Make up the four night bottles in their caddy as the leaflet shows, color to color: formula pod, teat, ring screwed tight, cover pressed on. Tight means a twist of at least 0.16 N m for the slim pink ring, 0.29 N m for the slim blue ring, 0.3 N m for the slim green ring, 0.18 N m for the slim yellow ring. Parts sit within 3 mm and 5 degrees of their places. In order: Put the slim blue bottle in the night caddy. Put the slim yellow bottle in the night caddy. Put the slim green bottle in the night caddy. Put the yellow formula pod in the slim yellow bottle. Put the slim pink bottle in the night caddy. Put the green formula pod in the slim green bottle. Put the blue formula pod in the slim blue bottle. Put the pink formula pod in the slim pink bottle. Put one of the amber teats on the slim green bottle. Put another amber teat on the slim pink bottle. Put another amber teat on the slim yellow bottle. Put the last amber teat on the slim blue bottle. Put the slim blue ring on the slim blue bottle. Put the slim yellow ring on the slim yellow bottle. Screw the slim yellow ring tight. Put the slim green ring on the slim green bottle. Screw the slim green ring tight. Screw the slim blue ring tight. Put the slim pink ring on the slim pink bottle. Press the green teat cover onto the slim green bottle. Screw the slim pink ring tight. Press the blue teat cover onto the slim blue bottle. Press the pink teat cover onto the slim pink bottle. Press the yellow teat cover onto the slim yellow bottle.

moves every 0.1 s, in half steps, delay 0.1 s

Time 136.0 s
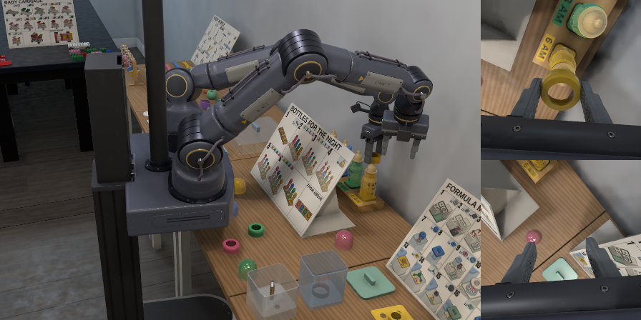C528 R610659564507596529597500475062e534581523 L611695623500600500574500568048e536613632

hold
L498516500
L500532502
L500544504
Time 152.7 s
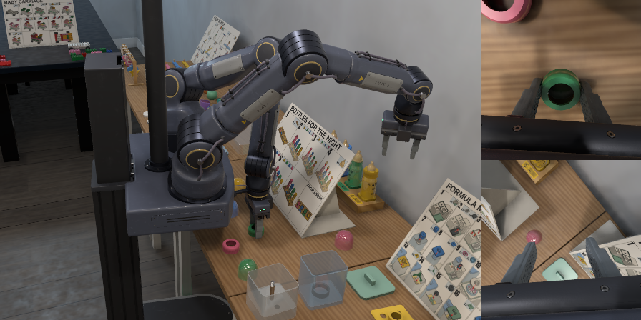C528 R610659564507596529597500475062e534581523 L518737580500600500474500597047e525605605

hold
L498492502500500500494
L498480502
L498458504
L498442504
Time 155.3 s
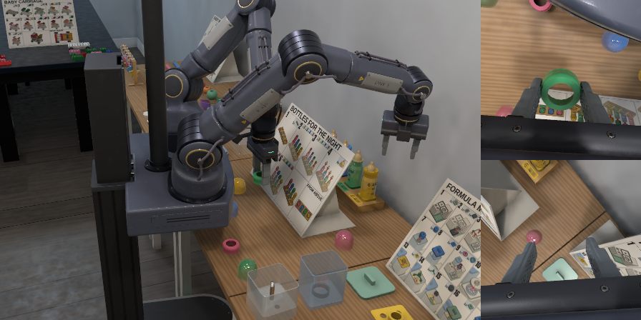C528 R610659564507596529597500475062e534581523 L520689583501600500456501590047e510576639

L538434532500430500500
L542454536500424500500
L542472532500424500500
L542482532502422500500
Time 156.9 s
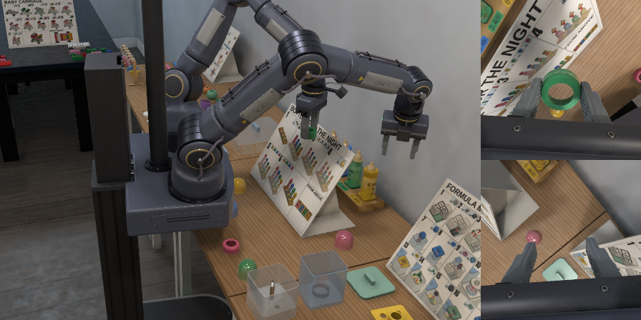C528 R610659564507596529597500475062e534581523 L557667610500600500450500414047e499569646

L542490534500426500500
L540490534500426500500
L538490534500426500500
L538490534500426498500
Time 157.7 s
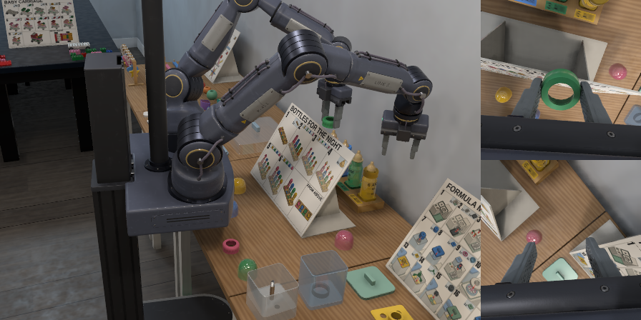C528 R610659564507596529597500475062e534581523 L575664623499600500555500416047e505572641

L540488532502426500500
L542490532500424498500
L544490531500426498500
L544492531500426498500
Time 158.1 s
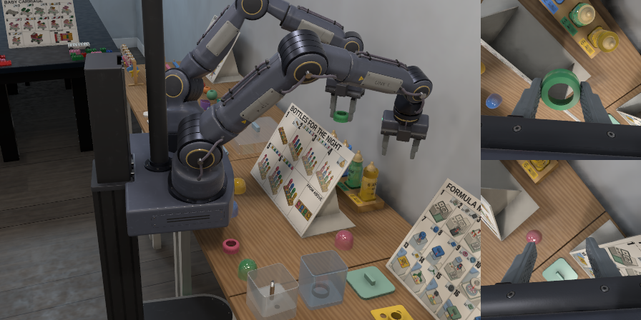C528 R610659564507596529597500475062e534581523 L584662630500600500591500458047e510576638

L543496529500426500500
L542506532500426500500
L542518534500426498500
L540540534500428498500
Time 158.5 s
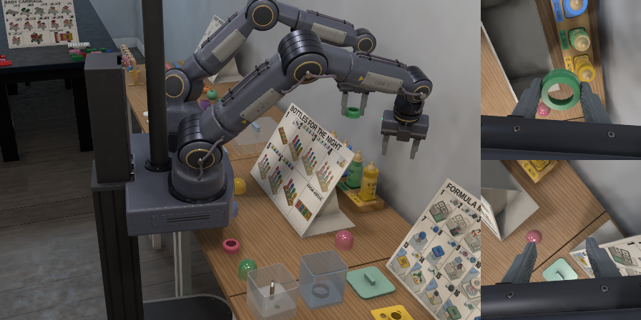C528 R610659564507596529597500475062e534581523 L594661636499600500599501511047e518583636

L536562530500432498500
L525580523500448500500
L514590517500464500500
L507590509500478498500
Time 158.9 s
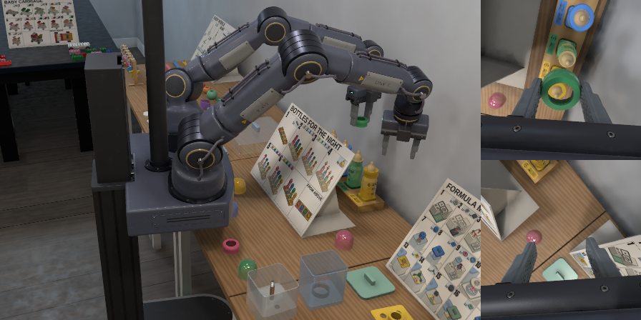C528 R610659564507596529597500475062e534581523 L602674642499600500583501556047e526593635

L503586508500486498500
L500568504
L500548502
L498526500
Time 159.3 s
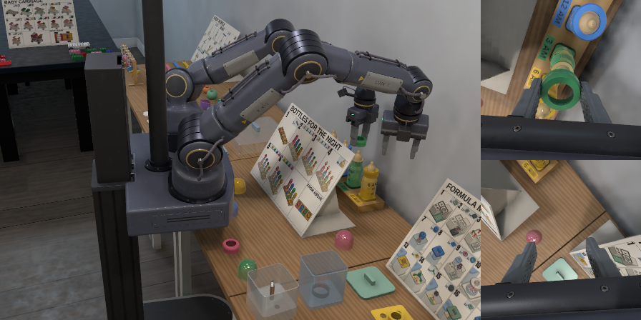C528 R610659564507596529597500475062e534581523 L603691644500600499576500565047e531602635

hold
hold
hold
L498498500500498500500
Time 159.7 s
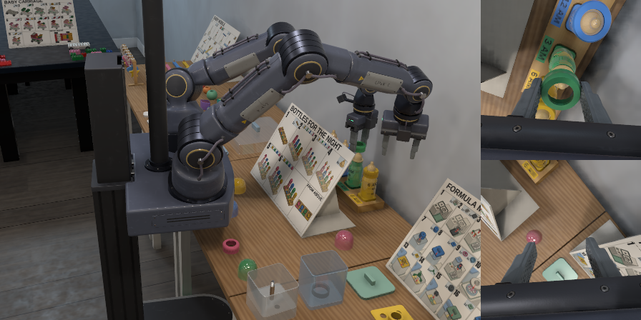C528 R610659564507596529597500475062e534581523 L603695644500600499576500565047e532603635

hold
L498508500
L500524500
L502540502
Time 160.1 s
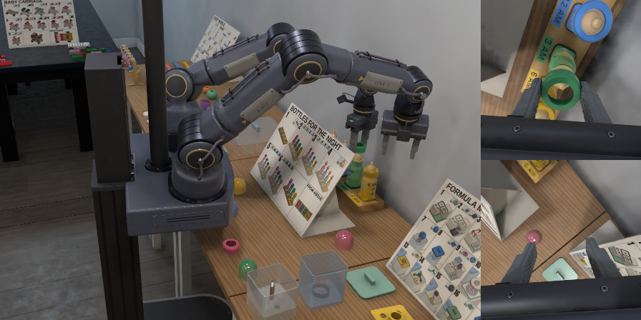C528 R610659564507596529597500475062e534581523 L603696644500600499575500566047e532603635

L502546502
L502544500
L500538500
L500526500
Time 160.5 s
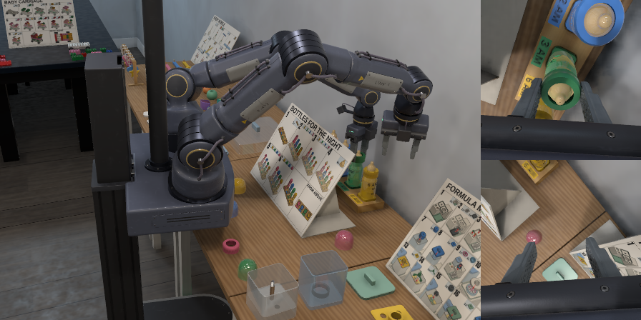C528 R610659564507596529597500475062e534581523 L604706644500600500575500566047e535609635

L498520498
hold
L498510500
hold
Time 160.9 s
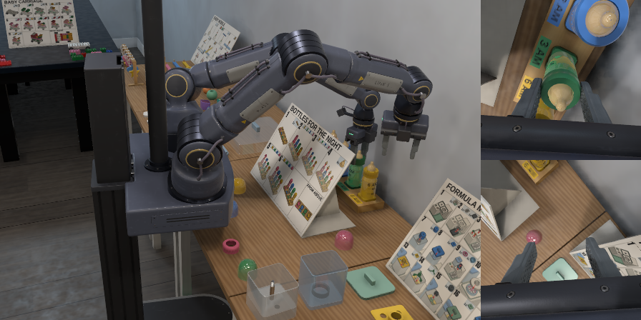C528 R610659564507596529597500475062e534581523 L604707644500600499575500566047e536611635

L498508500502518500500
L498508500502548500500
L498508500500576500500
L498510502500598500500
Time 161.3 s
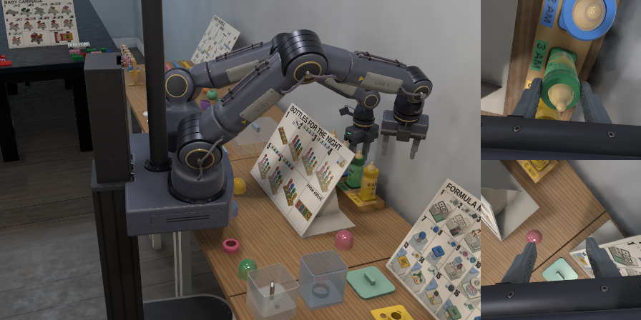C528 R610659564507596529597500475062e534581523 L605707643500600500588500547047e536611636

L498510502500610500500
L500510502500612500500
L500510502500614498500
L500510502500614498500
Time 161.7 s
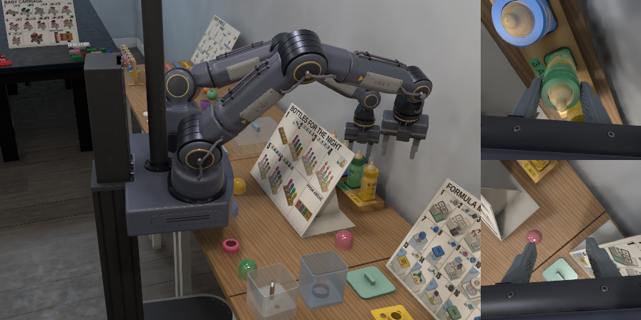C528 R610659564507596529597500475062e534581523 L604707644498600499596501472047e536612641

L500510500500614496500
L500508500500614496500
L500508500500614496500
L500508500500612496500
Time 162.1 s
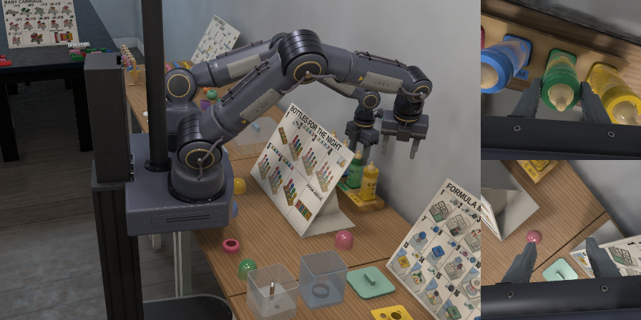C528 R610659564507596529597500475062e534581523 L604707644499600500545501410047e536612646

L500508498500612498500
L500508498500612498500
L500508498500612498500
L500508498498612498500
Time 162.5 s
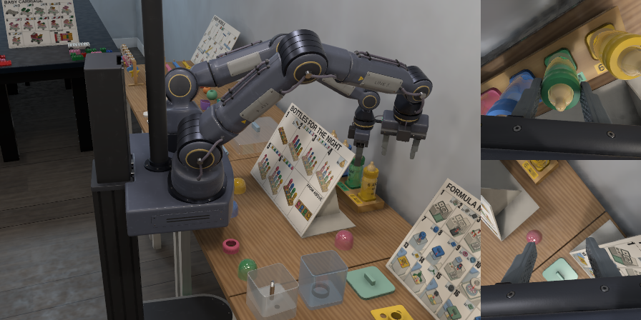C528 R610659564507596529597500475062e534581523 L605708644499600501466500406047e536613650

L500508498498616498500
L500508498498612498500
L500508498498612498500
L500508498498616498500
